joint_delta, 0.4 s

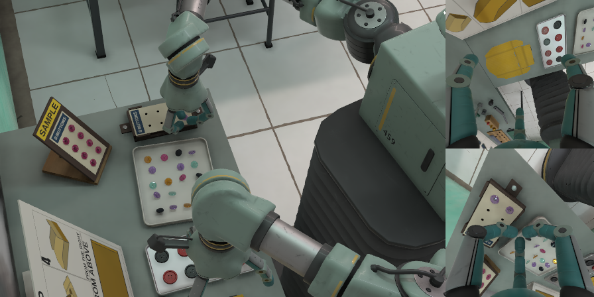R joints 72 72 -72 126 -132 115 108, 371 -353 48, 0 0 -100, 5 100 0, 10, tips 0 -12 133, 11 7 132, -12 7 133. L joints 116 17 -100 80 -102 112 -65, 524 59 241, 0 0 -100, 0 -100 0, 142, tips 0 82 147, 71 -41 147, -71 -41 147. Torso joints 280. Base. Camera 781 456 1331, -29 -46 -84, -88 48 4

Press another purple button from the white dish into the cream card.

R522366503459453572643490t500508500i494497500m507495500 L500500501501500500502500 B500500500
